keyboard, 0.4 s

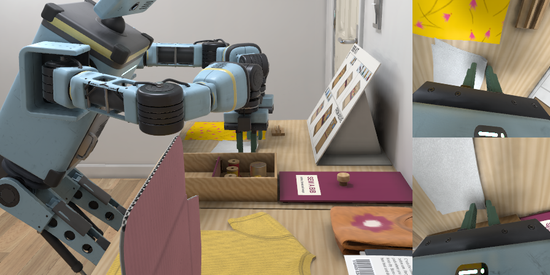R 87 436 1249, 0 100 0, 98 0 -21, 22. L 123 436 1420, 0 100 0, 98 0 -22, 22. Base. Camera 467, -1 29 96, 100 5 0

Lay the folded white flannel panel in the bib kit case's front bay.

R> a4 r61 w5 q4 z31 L> a4 r66 w8 z18
